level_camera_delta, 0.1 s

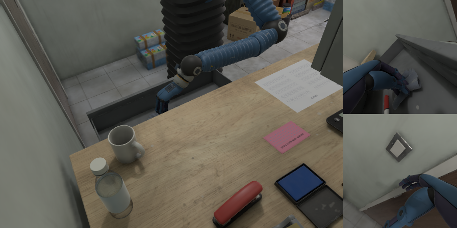R -611 261 1112, 0 100 0, -87 0 -49, 116, tips 15 -27 139, 23 111 142, 6 111 142, -11 111 137. L -92 737 751, -14 99 -8, 86 17 48, 0, tips 14 -32 144, 23 -45 143, 6 -46 142, -10 -42 138. Camera 777, -6 71 71, 100 9 0

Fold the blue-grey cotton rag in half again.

R500500500500500500500 L511514506505500492500t501486499i498509496m500504498r500500500
